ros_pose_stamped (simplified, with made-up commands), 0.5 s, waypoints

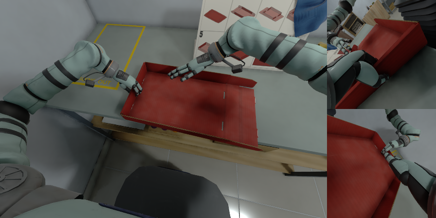R 542 -4 842, -3 12 -99, -23 97 12, 24, tips 46 87 63, 23 120 81, 3 128 86. L 465 219 802, -1 -10 -100, 5 99 -10, 3, tips 13 -31 103, 17 -46 104, 5 -47 104. Base. Head 12 48. Camera 200 17 1236, 44 14 -89, 20 -98 -5
right_pose: {position: {x: 0.5422, y: -0.0044, z: 0.8423}, orientation: {x: 0.114, y: -0.992, z: -0.062, w: 0.007}}
right_gripper: {position: 0.0244}
right_thumb: {thumb_x: 0.0464, thumb_y: 0.0873, thumb_z: 0.0627}
right_index: {index_x: 0.0226, index_y: 0.1202, index_z: 0.0814}
right_middle: {middle_x: 0.0035, middle_y: 0.1285, middle_z: 0.0861}
left_pose: {position: {x: 0.4654, y: 0.2185, z: 0.8017}, orientation: {x: -0.028, y: -0.998, z: 0.049, w: 0.004}}
left_gripper: {position: 0.0033}
left_thumb: {thumb_x: 0.0131, thumb_y: -0.0310, thumb_z: 0.1025}
left_index: {index_x: 0.0170, index_y: -0.0465, index_z: 0.1045}
left_middle: {middle_x: 0.0049, middle_y: -0.0473, middle_z: 0.1040}
base: {forward: 0.0000, left: 0.0000, turn_left: 0.000}
head: {pan: 0.207, tilt: 0.838}

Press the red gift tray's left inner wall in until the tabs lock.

right_pose: {position: {x: 0.5420, y: -0.0045, z: 0.8424}, orientation: {x: 0.114, y: -0.992, z: -0.062, w: 0.007}}
right_gripper: {position: 0.0240}
right_thumb: {thumb_x: 0.0464, thumb_y: 0.0876, thumb_z: 0.0628}
right_index: {index_x: 0.0227, index_y: 0.1209, index_z: 0.0809}
right_middle: {middle_x: 0.0036, middle_y: 0.1286, middle_z: 0.0859}
left_pose: {position: {x: 0.4661, y: 0.2185, z: 0.7989}, orientation: {x: -0.027, y: -0.999, z: -0.018, w: 0.002}}
left_gripper: {position: 0.0002}
left_thumb: {thumb_x: 0.0168, thumb_y: -0.0561, thumb_z: 0.0899}
left_index: {index_x: 0.0165, index_y: -0.0244, index_z: 0.0922}
left_middle: {middle_x: 0.0044, middle_y: -0.0373, middle_z: 0.0989}
head: {pan: 0.204, tilt: 0.838}
